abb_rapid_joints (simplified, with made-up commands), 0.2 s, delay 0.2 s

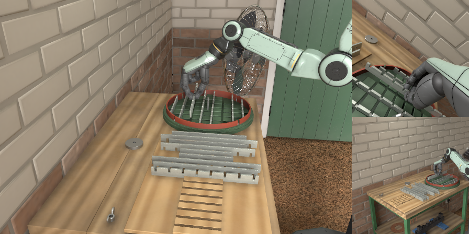R joints 43 10 97 16 -72 -25, 535 -328 68, 2 -1 -100, 95 -31 3, 0, tips 20 48 147, 31 66 149, 8 66 149, -14 51 67. Torso joints 768. Base. Camera 776 733 514, -14 -88 -44, -99 16 -1
MoveAbsJ [43.3,10.4,96.9,16.3,-72.4,-25.3], v10, fine, tool0;
g_MoveTo 0.0;
Set_thumb [19.5,47.5,147.1];
Set_index [30.6,66.0,149.2];
Set_middle [7.7,66.4,149.0];
Set_ring [-13.6,51.4,67.3];
Set_torso [768.0];
Set_base [0.0,0.0,0.0];

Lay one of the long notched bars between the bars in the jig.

MoveAbsJ [43.0,10.0,96.5,16.2,-71.3,-25.5], v10, fine, tool0;
Set_thumb [21.1,64.8,140.7];
Set_index [28.4,57.0,145.5];
Set_middle [6.9,58.4,144.4];
Set_ring [-13.6,51.5,67.2];
